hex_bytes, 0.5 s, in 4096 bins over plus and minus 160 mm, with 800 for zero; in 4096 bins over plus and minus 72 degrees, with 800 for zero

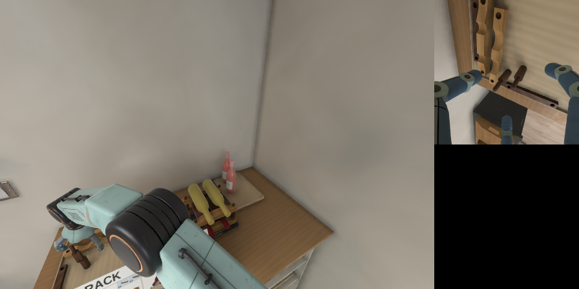R -495 579 375, -34 92 22, 12 28 -95, 102, tips 0 -47 146, 58 34 147, -53 31 147. Base. Camera 743, 0 44 90, 100 0 0

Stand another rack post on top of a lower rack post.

6A19079B67F77FC818483800800800800800800800800800800800800
